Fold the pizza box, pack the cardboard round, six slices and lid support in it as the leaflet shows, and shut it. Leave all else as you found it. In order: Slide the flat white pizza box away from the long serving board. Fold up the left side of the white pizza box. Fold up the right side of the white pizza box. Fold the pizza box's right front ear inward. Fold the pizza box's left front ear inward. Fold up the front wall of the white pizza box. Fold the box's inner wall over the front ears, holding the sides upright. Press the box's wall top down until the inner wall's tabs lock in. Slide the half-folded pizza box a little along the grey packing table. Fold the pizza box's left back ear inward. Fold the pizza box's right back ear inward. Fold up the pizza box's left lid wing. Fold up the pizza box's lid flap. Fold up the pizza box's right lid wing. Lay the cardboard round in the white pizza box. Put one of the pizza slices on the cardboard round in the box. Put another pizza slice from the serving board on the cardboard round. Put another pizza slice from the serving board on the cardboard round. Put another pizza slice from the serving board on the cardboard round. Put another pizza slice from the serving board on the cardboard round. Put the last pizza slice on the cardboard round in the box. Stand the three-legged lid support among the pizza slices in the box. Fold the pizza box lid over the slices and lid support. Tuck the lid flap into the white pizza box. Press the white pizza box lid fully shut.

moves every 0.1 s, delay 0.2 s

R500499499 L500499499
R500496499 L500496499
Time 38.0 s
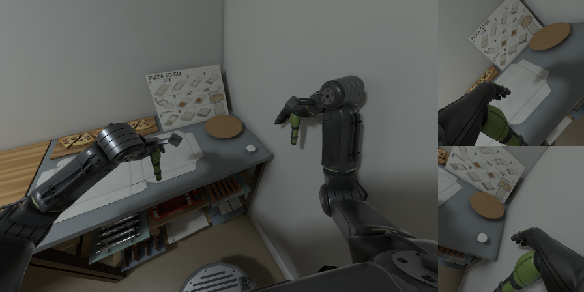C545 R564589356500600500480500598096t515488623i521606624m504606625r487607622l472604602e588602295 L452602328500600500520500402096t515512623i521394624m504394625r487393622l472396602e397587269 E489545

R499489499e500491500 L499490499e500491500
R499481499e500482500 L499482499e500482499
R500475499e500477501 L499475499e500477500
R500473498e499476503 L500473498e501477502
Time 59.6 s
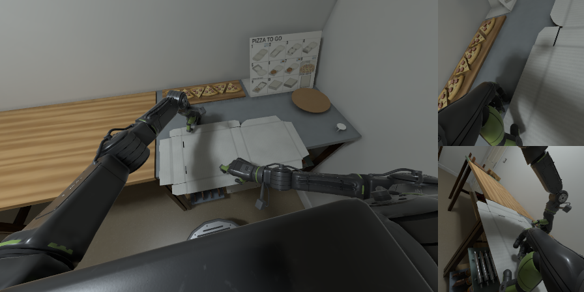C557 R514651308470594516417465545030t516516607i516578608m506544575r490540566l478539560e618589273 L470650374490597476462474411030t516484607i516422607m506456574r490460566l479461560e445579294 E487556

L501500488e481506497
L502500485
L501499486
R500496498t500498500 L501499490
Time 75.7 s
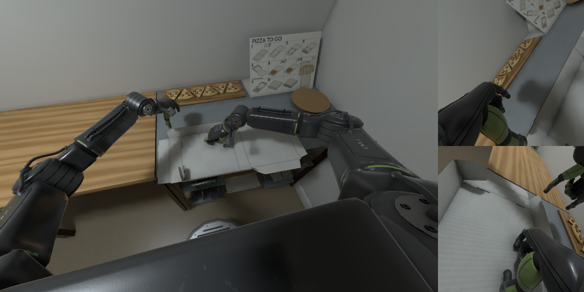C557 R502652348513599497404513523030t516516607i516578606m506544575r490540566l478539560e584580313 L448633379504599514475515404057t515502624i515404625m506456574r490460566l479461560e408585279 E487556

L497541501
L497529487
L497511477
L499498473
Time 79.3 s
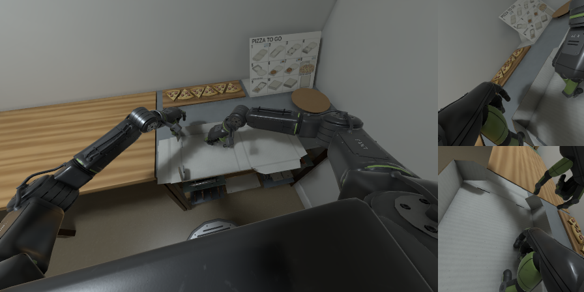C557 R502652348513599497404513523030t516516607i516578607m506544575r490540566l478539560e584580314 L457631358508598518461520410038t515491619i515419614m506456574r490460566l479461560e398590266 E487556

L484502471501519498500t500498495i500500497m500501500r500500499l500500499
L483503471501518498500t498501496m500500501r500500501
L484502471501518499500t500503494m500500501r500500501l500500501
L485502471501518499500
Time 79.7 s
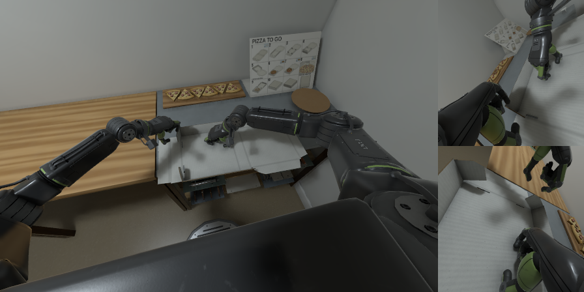C557 R502652348513599497404513524030t516516607i516578606m506544575r490540566l478539560e584580314 L450632345515597517438522425028t515483610i516423609m506457574r490460565l479461559e387585256 E487556

L485502472501518498500
L484502471501518498500
L484503470501518498500
L487506464501518498500
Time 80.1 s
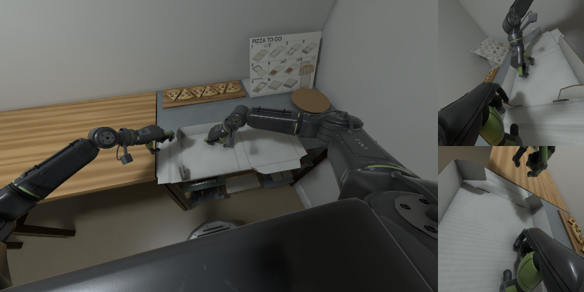C557 R502652348513599497404514524030t516516607i516578607m506544575r490540566l478539560e584580314 L444633332521597514421525445030t515484607i516421608m506456574r490460566l479461560e382583247 E487556

L489511457501516498500
L494516454501510497500
L499521455501504497500
L503528464e496500476
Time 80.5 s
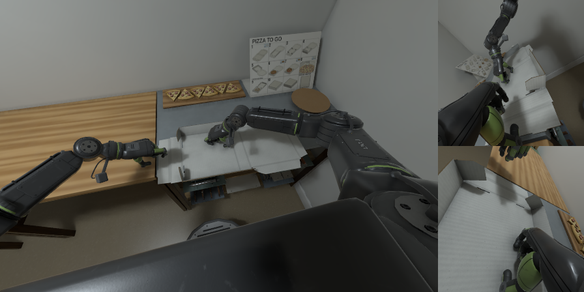C557 R502652348513599497404514524030t516516607i516578607m506544575r490540566l478539560e584580314 L440639312528595511411530464030t515484607i516421608m506456574r490460566l479461560e379583235 E487556

L505534476500501499500
L508534489
L512529498
L516516503
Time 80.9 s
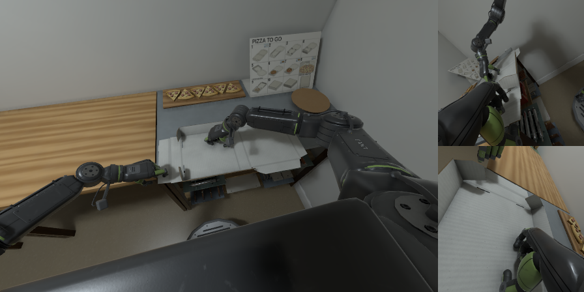C557 R502652348513599497404514524030t516516607i516578607m506544575r490540566l478539560e584580314 L443651303529595512411531466030t515484607i516421608m506456574r490460566l479461560e379586228 E487556

L517501504499499501500
L512491503498500504500
L504484507497500508500
L498487517497500509500
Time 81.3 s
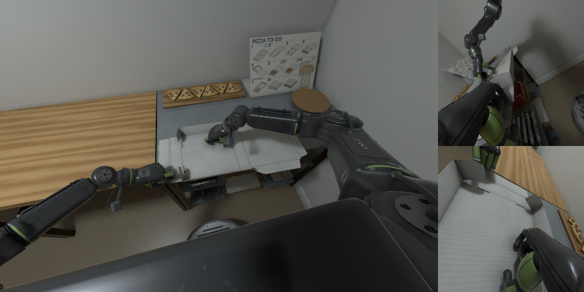C557 R502652348513599497404514524030t516516607i516578607m506544575r490540566l478539560e584580314 L449653304527596510411529465030t515484607i516422607m506456574r490460566l479461560e381588231 E487556

L496495527496500510500
L495499532496500510500e509499533
L494500533496500510500e510497534
L494501533496500510500
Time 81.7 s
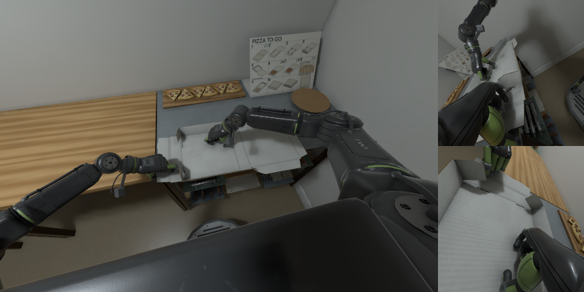C557 R502652348513599497404514524030t516516607i516578607m506544575r490540566l478539560e584580314 L447651314513599505408514464030t516485607i516422607m506456574r490460566l479461560e383587242 E487556

L494502529496500510500
L496503518496500512500
L499505507496500514500
L500504502496500513500t500499500
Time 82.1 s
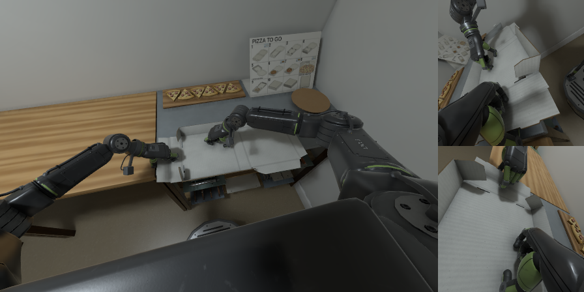C557 R502652348513599497404514524030t516516607i516578607m506544575r490540566l478539560e584580314 L444652325497600498407497464030t516485607i516422606m506456574r490460566l479461560e388586256 E487556

L500501501496500512500
L500501501495500512500i499498503
Ri498516505 L500502501495500511500
L500502501496500511500t498498499i498497504
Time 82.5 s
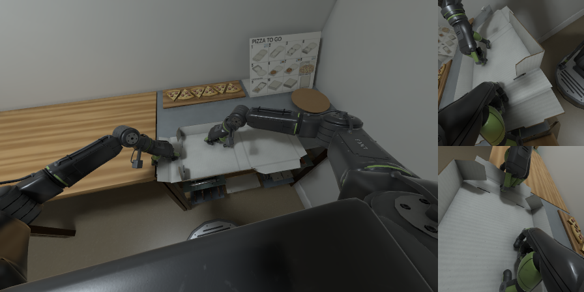C557 R502652348513599497404514524030t516516607i516578607m506544575r490540566l478539560e584580314 L444651325480598492409479464030t517485608i517424605m506456574r490460566l479461560e390584262 E487556

L500502501496500512500t498498498i498496504
Ri498515505 L500502501495500512500i498495504
L500503501495499511500i498494504
L502502501495499512500t497499498i498493504
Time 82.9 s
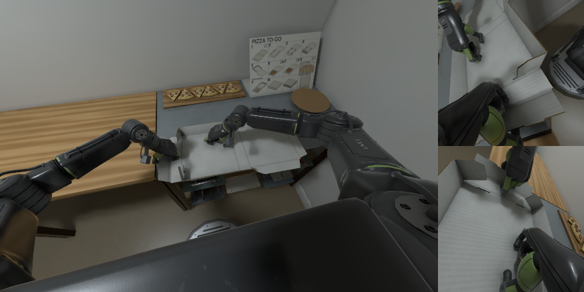C557 R502652349513599497404514524030t516516607i516579606m506544575r490540566l478539560e584581314 L444650326467593487413464466029t517484608i516425607m506456574r490460566l479461560e394582268 E487556

L505501501495500512500
Ri498514505 L507501501496500509500i498492503
L510500501497500505500i498490502
L513494502500500497500
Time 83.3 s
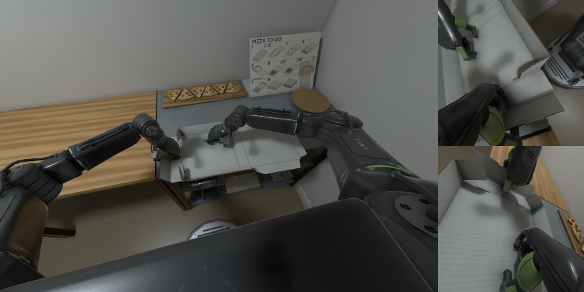C557 R502652349513599497404514524030t516516607i516578606m506544575r490540566l478539560e584580314 L445648326455588483419452467027t516484607i516426609m506456574r490460566l479461560e398581274 E487556

L515487503503500490500i498490501
L514482502505500486500t500500499i499496500
L515480501505501485500i501504498e489497490
L516482501505501485500i501506498
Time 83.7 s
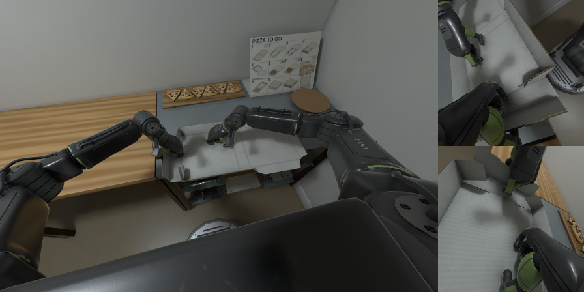C557 R502652348513599497404514524030t516516607i516578606m506544575r490540566l478539560e584580314 L451642327469594488413466465033t515484607i515415610m506456574r490460566l479461560e397581271 E487556

L517484502506500484500
L517486502506500484500t501500499
L517486503506500485500i500501499
L519488503506500485500
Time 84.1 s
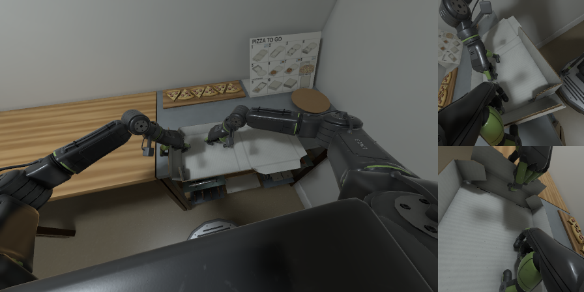C557 R502652348513599497404514524030t516516607i516578606m506544575r490540566l478539560e584581314 L458637328489599496408488464030t514484607i516421608m506456574r490460566l479461560e393582267 E487556

L521490503505500485500t501501499
L522492504505500485500
L519494504506500485500t501501499
Ri498514505 L497491500505500487500
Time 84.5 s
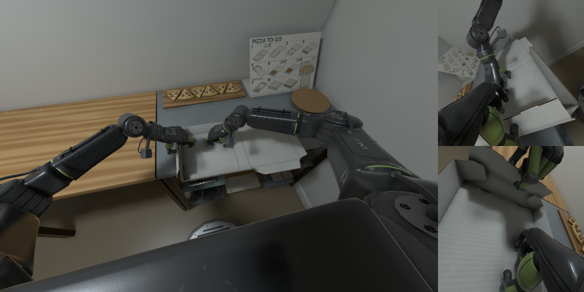C557 R502652348513599497404514524030t516516607i516578606m506544575r490540566l478539560e584581314 L469632331514599506408516464030t516484607i516422607m506456574r490460566l479461560e393586264 E487556

L474487495504500490500
L463485492504499491500
R502511496 L461487490503500491500
R503502496 L460493490502500492500e484495473
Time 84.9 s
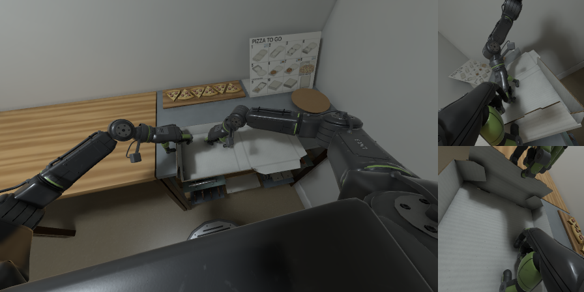C557 R502652348513599497404513524030t516516607i516578606m506544575r490540566l478539560e584581314 L461627329528595512411530465030t516484607i516422607m506456574r490460566l479461560e388587253 E487556

R503491496 L458498491502500494500t500501500
R501475498 L459500492502500494500
R500463499i500504501 L464501492502500494500
R500472498i501491498 L479500494
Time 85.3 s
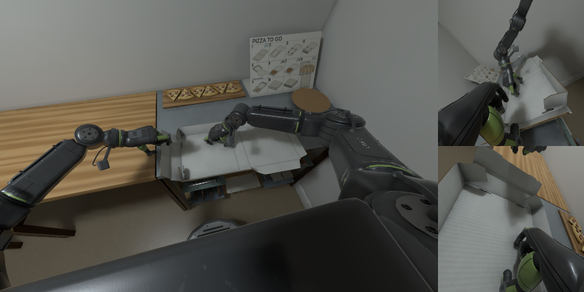C557 R503647347516599496404516523036t516516607i514591611m506544575r490540566l478539560e586578313 L444625325538591515415541466030t516484607i516422607m506456574r490460566l479461560e382586241 E487556

R501490498i502488497
Ri501489497 L501499499
Ri501495498
Ri500498499
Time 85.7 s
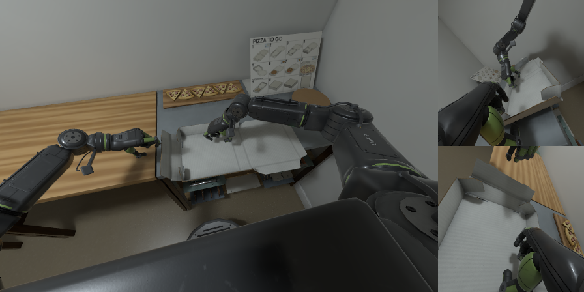C557 R503640347517599496404517523030t516516607i516579608m506544575r490540566l478539560e587575314 L438625324541590516417544467030t516485607i516422607m506456574r490460566l479461560e382586238 E487556

hold
R501499499 L502500498
hold
L502499498
hold
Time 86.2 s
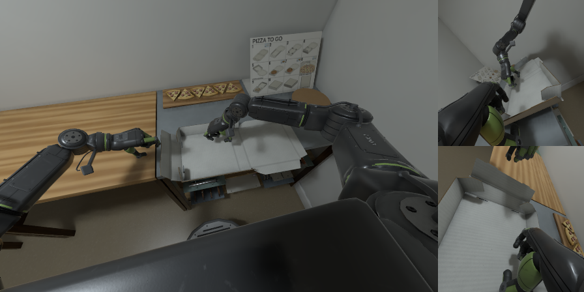C557 R503640347517599496404517523030t516516607i516578608m506544575r490540566l478539560e587575314 L439625324541590516416544467030t516485607i516422607m506456574r490460566l479461560e382586238 E487556

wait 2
Lt500500501i500499502m500500501
Lt501504508i500494510m500499511r500501505l500501501
Lt502513515i502483517m499488533r499499524l502503513
Lt498522515i504478514m498459547r497474550l499491538
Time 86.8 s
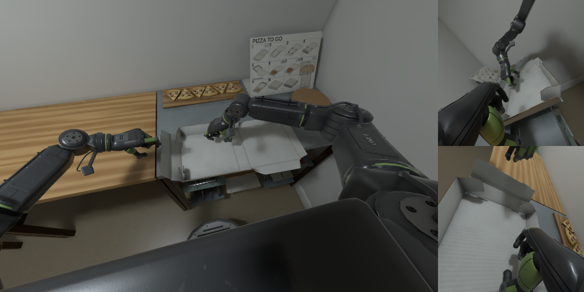C557 R503640347517599496404517523030t516516607i516578608m506544575r490540566l478539560e587575314 L439625323541590516416544467031t516485608i516421609m506456575r490460566l479461560e382586238 E487556

Lt498522508m498446539r497444550l493458547
Lt499514502i504494501m499455518r499442531l491438530
Lt500506500i502496500m500472503r500461507l494445506
Lt500503499m500487499r500480498l498470493
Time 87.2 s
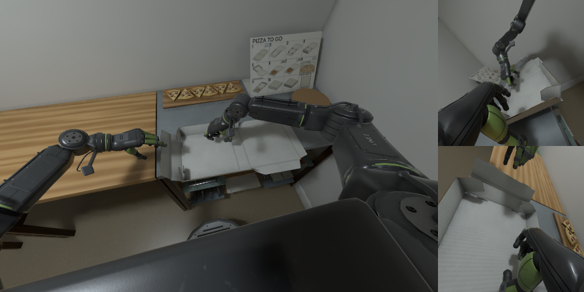C557 R503640347517599496404517523030t516516607i516578608m506544575r490540566l478539560e587575314 L439625323541590516416544467087t515508624i519398625m504413625r487425622l475440606e382586238 E487556

Lr500489498l501489495
Ll501496498
Lm500499500
hold
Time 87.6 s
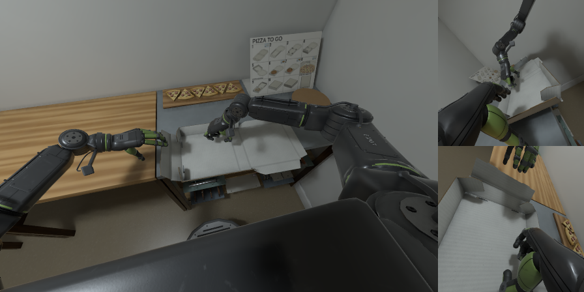C557 R503640347517599496404517523030t516516607i516578608m506544575r490540566l478539560e587575314 L439625323541590516416544467096t516512623i521394624m504394625r488394622l472398604e382586238 E487556

hold
hold
hold
hold
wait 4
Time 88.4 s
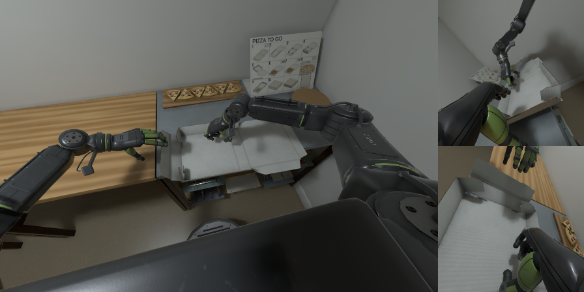C557 R503640347517599496404517523030t516516607i516578608m506544575r490540566l478539560e587575314 L439625323541590516416544467096t515512623i521394624m504394625r488393621l472396602e382586238 E487556

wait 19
R501496504502507503500t499496505i499505508 L500499499500501500500t500489502i500508501m500506500r500506500l500504502
R501493509505514506500t500491513i499515517 L499499499500502499500t500482502i500516501m500512500r500512500l500509505
R502492510506516507500t500480516i500524515 L498499499501502499500m500512500r500512500l500508504
R502494510506515507500t500476510e510500495 L498499499501502500500t500488500i500512500m500512500r500512500
R501493511506515507500t502482504 L498499498500502500500t499489500i500512500m500512500r500512500l500508503
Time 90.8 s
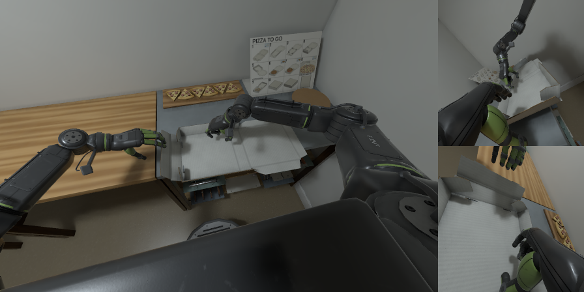C557 R503638350509600499409509539048t516506620i514595624m506544575r490540566l478539560e590575312 L438625323542589516416545469076t516497625i521409625m504404625r488404621l472403606e382586238 E487556

R501493511506516507500t500492500i500503499 L498499498500502500500t499487500i500513500m500512500r500512500l500512503
R501493511505516507500t499497499 L498498499500502500500t500487500i500512500m500512500r500512500l500518502
R501493510505515507500 L497498499t500490500i500512500m500512500r500512500
R501494510506516506500 L497499499500502499500t500492500i500505500m500512500r500512500l500511500
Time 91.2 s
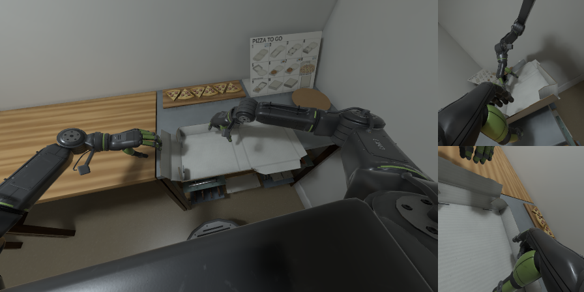C557 R503635356499600506420496560069t516489623i515603624m506544575r490540566l478539560e593577310 L437625323543589514415545471048t515483625i521423625m504418625r488418622l472416610e382586239 E487556

R500494509506516506500t500499500 L497499498t500498500i500505500m500505500r500505500l500505500
R499493509506516507500 L497499498500502500500t500497500m500505500r500505500l500505500
R499494510506515507500 L497499499500502500500t501493498i500506499m500502499
R500497510506515507500 L498499499t500498500i500501500m500503500
